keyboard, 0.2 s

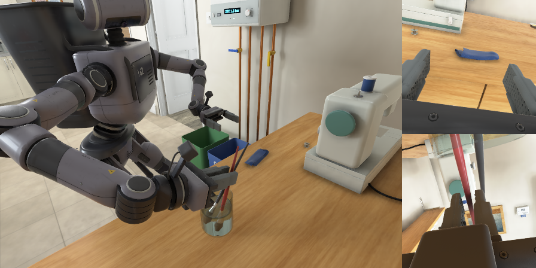R 35 317 407, 78 27 57, -58 -4 81, 17. L 80 402 861, 63 7 -77, -77 1 -63, 94. Camera 1227, -3 46 89, 100 7 0

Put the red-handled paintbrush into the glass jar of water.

R> f1 z15
